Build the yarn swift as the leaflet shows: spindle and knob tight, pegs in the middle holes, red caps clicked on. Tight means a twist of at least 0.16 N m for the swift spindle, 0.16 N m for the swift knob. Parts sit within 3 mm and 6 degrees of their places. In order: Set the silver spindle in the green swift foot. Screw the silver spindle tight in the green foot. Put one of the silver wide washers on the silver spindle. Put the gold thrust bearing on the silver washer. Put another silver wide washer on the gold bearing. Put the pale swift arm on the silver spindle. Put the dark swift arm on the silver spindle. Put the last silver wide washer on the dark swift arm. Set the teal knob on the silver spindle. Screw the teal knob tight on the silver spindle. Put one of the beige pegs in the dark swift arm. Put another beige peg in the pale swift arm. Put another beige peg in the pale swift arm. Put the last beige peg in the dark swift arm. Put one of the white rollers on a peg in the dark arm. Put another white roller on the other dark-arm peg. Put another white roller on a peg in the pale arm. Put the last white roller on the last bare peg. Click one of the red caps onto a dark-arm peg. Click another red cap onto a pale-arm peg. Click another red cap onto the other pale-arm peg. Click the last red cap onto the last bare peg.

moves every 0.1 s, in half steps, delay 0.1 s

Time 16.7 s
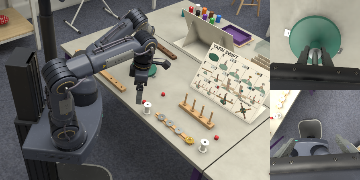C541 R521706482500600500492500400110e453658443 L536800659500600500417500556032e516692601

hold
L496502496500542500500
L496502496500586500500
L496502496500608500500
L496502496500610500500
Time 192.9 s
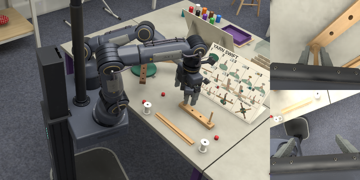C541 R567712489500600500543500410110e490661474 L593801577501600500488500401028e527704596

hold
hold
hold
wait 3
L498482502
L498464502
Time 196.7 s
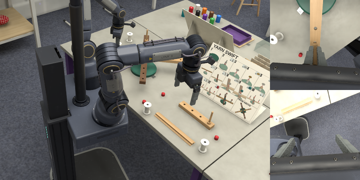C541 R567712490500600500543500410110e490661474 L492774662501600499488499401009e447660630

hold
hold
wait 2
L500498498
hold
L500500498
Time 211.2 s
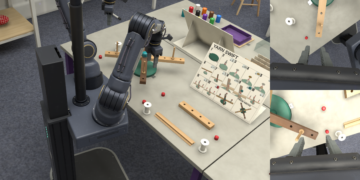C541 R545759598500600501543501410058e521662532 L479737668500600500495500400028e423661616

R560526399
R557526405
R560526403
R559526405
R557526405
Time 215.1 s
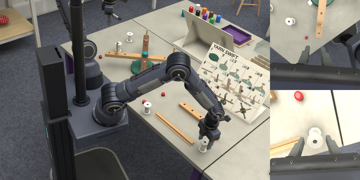C541 R608800500500600500543500410058e556683497 L479737668500600500495500400028e423661616

R498498500500500500493
hold
hold
hold
R498500500500500500493
hold
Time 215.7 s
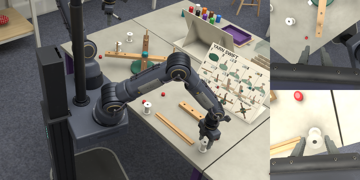C541 R608800500500600500543500410044e556683497 L479737668500600500495500400028e423661616

R498498500500500500493
hold
R498498500500500500493
hold
R498498500500500500493
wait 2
R495480508
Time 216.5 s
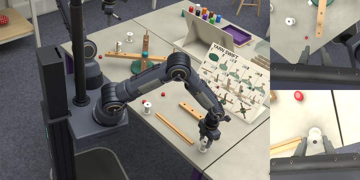C541 R608800500500600500543500410041e556683497 L479737668500600500495500400028e423661616

R490460521
R473450546
R453450570
R439454587
R435458590
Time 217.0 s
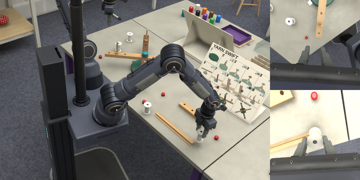C541 R600789514500600500543500410041e547673502 L479737668500600500495500400028e423661616

R435460594
R436458596
R439456592
R439458589
R441458587
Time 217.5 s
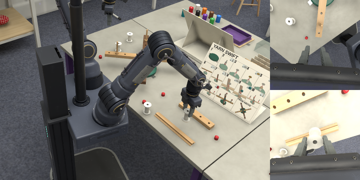C541 R584779538500600500543500410041e536665509 L479737668500600500495500400028e423661617

R441458589
R439458592e465484531
R436462596
R436462596
R437460594
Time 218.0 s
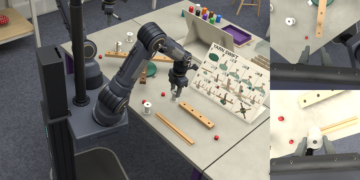C541 R569769562500600500543500410041e528661516 L479737668500600500495500400028e423661617

R435460594
R433460590
R435460586
R437458586
R441456589
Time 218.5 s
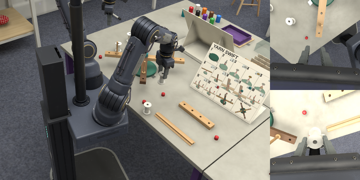C541 R552759585500600500543500410041e521660525 L479737668500600500495500400028e423661617

R445456587
R441456587
R438458584
R440462583
R446470575
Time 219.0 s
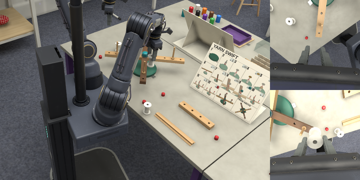C541 R538748608500600500543500410041e516662537 L479737668500600500495500400028e423661617

R465494551
R484516525
R496518504
hold
hold
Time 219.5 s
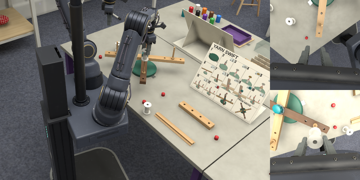C541 R533749616500600500543500410041e515665544 L479737668500600500495500400028e423661617

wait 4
R498498496
hold
hold
hold
R502502496
R504504498
R502512498
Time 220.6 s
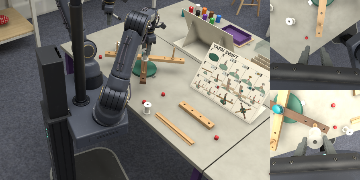C541 R533750615500600500543500410041e515665543 L479737668500600500495500400028e423661617

R500518498
R500524496
R500530496
R498542496
R496554496
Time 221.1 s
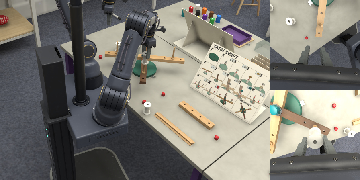C541 R533757615500600500543500410041e516666546 L479737668500600500495500400028e423661617

R498560498
R498560498
R500548498
R500534498
R500516498
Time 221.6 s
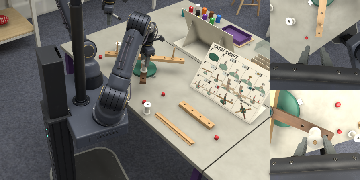C541 R533770616500600500543500410041e517669551 L479737668500600500495500400028e423661616

R498506496
hold
hold
R498498498500500498517
hold
R498498498500500500500
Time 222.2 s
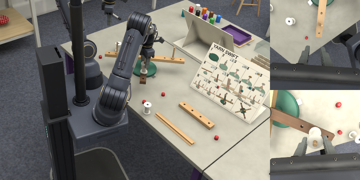C541 R533771615500600500543500410041e517670551 L479737668500600500495500400028e423661616

hold
hold
hold
hold
hold
R498476496 L510512517500500500530
